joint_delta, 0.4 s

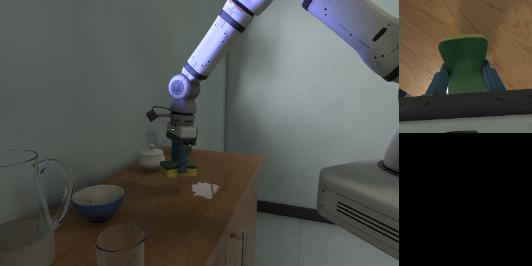R joints -42 43 98 7 35 126, 475 399 81, 0 10 -100, 100 2 0, 48. Torso joints 555. Camera -269 675 358, 89 -41 -22, -42 -91 0

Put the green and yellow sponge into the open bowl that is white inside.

R435514436606488487498
